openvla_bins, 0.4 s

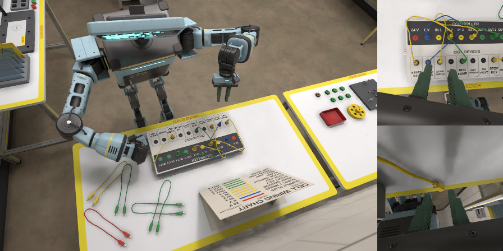R -314 69 1092, -44 -28 86, -85 43 -29, 28. L 162 -128 955, -3 80 60, -100 3 -9, 28. Base. Camera 1056, 7 -46 -88

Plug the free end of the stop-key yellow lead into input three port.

121 126 144 128 128 129 64 128 128 128 128 128 128 64 128 128 128
